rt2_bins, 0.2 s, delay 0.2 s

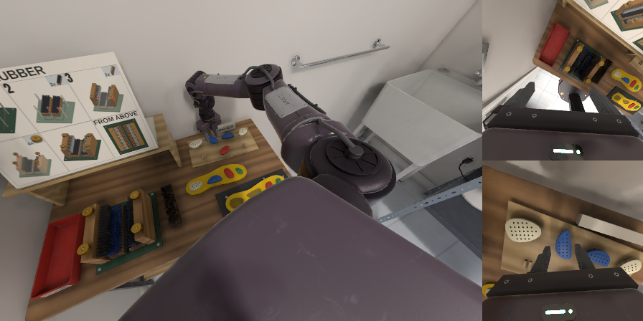R 594 -389 845, 0 0 -100, -5 -100 0, 48. L 523 232 1221, 0 0 -100, 0 -100 0, 110. Base. Head -49 54. Camera 105 -56 1446, 38 -44 -82, -75 -66 0

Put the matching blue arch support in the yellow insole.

0 128 128 125 128 128 128 145 128 128 128 128 128 128 0 128 128 128 128 128
